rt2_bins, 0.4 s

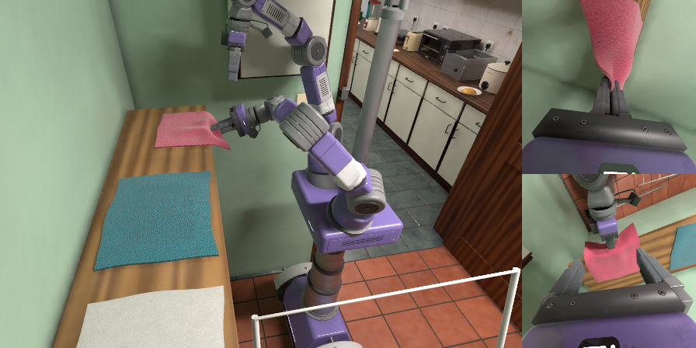R 378 -151 1540, 16 7 -98, 17 98 10, 94. L 450 -145 1347, 93 -13 -35, 34 -5 94, 7. Camera 488 837 1883, -16 -78 -60, -98 19 1

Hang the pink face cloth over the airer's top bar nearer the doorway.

0 128 128 128 128 128 128 0 129 128 138 128 128 128 255
